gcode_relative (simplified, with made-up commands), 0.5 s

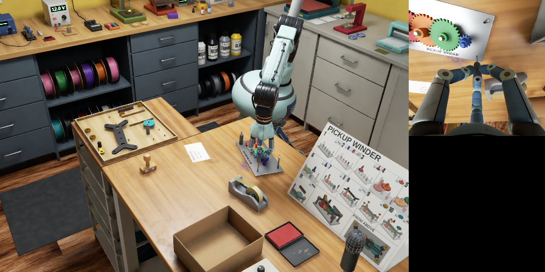R 97 -627 899, -1 -1 -100, 41 -91 0, 11, tips 0 -12 146, 12 7 146, -12 7 146. Base. Camera 481 -1831 1824, -38 74 -56, 89 46 1

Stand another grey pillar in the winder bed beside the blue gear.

G91 G1 X-0.1 Y0.2 Z-15.4 A0.0 B0.0 C0.0 S0.0
